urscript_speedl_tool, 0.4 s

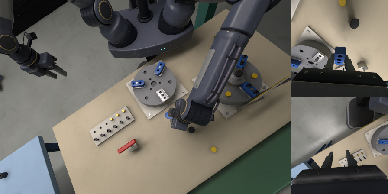R -482 470 273, 1 100 1, 99 -1 14, 41. L 9 617 96, -27 96 10, -23 4 -97, 30. Base. Camera 763, -18 94 29, 98 19 0

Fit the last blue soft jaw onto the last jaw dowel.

speedl(in_tool([0.000, 0.000, 0.000, 0.00, 0.00, 0.00]), a=5) # right
rq_move(160) # right
speedl(in_tool([-0.148, -0.179, 0.006, 0.46, -0.31, 1.19]), a=5) # left
rq_move(255) # left
set_base([0.000, 0.000, 0.000])
